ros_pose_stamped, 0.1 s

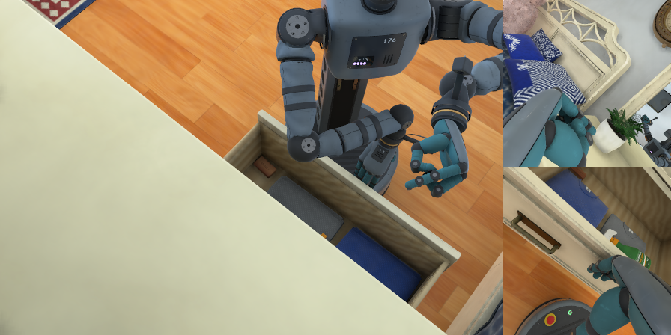R 279 42 187, -21 20 -96, 70 -65 -29, 96, tips 15 -12 123, 21 106 124, 4 104 126, -13 107 122, -28 104 102. L 553 -50 741, 49 -87 -8, -87 -48 -12, 0, tips 21 -44 80, 18 -47 124, 6 -43 74, -10 -40 66, -22 -38 60. Camera 881 -297 1555, -42 -1 -91, 7 100 -5
right_pose: {position: {x: 0.2793, y: 0.0415, z: 0.1869}, orientation: {x: -0.906, y: -0.396, z: 0.059, w: 0.135}}
right_gripper: {position: 0.0960}
right_thumb: {thumb_x: 0.0153, thumb_y: -0.0124, thumb_z: 0.1230}
right_index: {index_x: 0.0212, index_y: 0.1058, index_z: 0.1242}
right_middle: {middle_x: 0.0041, middle_y: 0.1040, middle_z: 0.1265}
right_ring: {ring_x: -0.0128, ring_y: 0.1068, ring_z: 0.1218}
right_little: {little_x: -0.0277, little_y: 0.1041, little_z: 0.1023}
left_pose: {position: {x: 0.5530, y: -0.0496, z: 0.7409}, orientation: {x: 0.612, y: -0.409, z: 0.605, w: 0.303}}
left_gripper: {position: 0.0000}
left_thumb: {thumb_x: 0.0212, thumb_y: -0.0442, thumb_z: 0.0801}
left_index: {index_x: 0.0176, index_y: -0.0472, index_z: 0.1244}
left_middle: {middle_x: 0.0060, middle_y: -0.0433, middle_z: 0.0741}
left_ring: {ring_x: -0.0100, ring_y: -0.0402, ring_z: 0.0664}
left_little: {little_x: -0.0221, little_y: -0.0383, little_z: 0.0602}

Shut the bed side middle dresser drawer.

right_pose: {position: {x: 0.3118, y: 0.0102, z: 0.1782}, orientation: {x: -0.915, y: -0.395, z: 0.034, w: 0.074}}
right_thumb: {thumb_x: 0.0153, thumb_y: -0.0125, thumb_z: 0.1232}
right_index: {index_x: 0.0212, index_y: 0.1058, index_z: 0.1243}
right_middle: {middle_x: 0.0033, middle_y: 0.1069, middle_z: 0.1255}
right_little: {little_x: -0.0277, little_y: 0.1042, little_z: 0.1024}
left_pose: {position: {x: 0.5523, y: -0.0485, z: 0.7414}, orientation: {x: 0.612, y: -0.410, z: 0.605, w: 0.303}}
left_thumb: {thumb_x: 0.0212, thumb_y: -0.0444, thumb_z: 0.0801}
left_index: {index_x: 0.0172, index_y: -0.0485, index_z: 0.1244}
left_middle: {middle_x: 0.0060, middle_y: -0.0431, middle_z: 0.0739}
left_ring: {ring_x: -0.0100, ring_y: -0.0402, ring_z: 0.0669}
left_little: {little_x: -0.0219, little_y: -0.0387, little_z: 0.0606}
